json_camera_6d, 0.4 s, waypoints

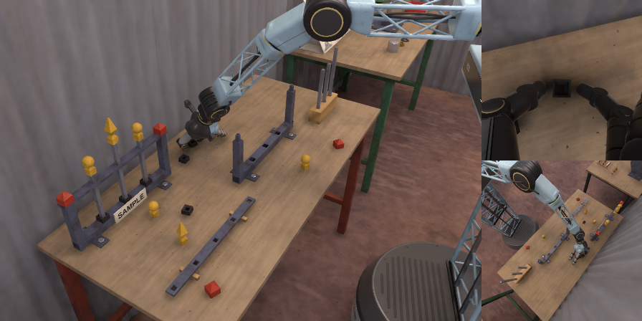R -176 -70 1619, -33 40 85, 76 -42 50, 46, tips 0 -36 176, 30 123 159, 0 33 178, -30 123 159. Base. Camera 964, 0 -79 -61
{"arm": {"position": [-0.176, -0.070, 1.619], "rotation": [-0.558, -0.813, 0.167, 0.760, -0.420, 0.497], "gripper": 0.046, "thumb": [0.000, -0.036, 0.176], "index": [0.030, 0.123, 0.159], "middle": [0.000, 0.033, 0.178], "ring": [-0.030, 0.123, 0.159]}, "base": [0.000, 0.000, 0.000]}

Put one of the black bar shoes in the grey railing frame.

{"arm": {"position": [-0.176, -0.071, 1.619], "rotation": [-0.558, -0.813, 0.166, 0.760, -0.420, 0.496], "gripper": 0.025, "thumb": [0.000, -0.026, 0.173], "index": [0.030, 0.119, 0.162], "middle": [0.000, 0.018, 0.174], "ring": [-0.030, 0.119, 0.162]}, "base": [-0.001, 0.000, 0.000]}
